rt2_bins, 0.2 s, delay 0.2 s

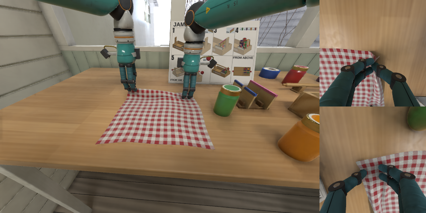R 592 -66 17, 0 0 -100, -100 1 0, 26, tips 0 -22 145, 12 21 146, -12 21 147. L 566 146 47, -1 0 -100, 100 0 -1, 0, tips 0 6 147, 12 -5 147, -12 -5 147. Base. Head 5 35. Camera 195 8 221, 82 7 -57, 9 -100 0

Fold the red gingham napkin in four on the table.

0 128 128 129 128 128 128 224 128 129 128 128 127 128 128 127 128 128 128 128 128 128 128 255 128 128 128 128 128 128 128 128 128 128 128 128 128 128
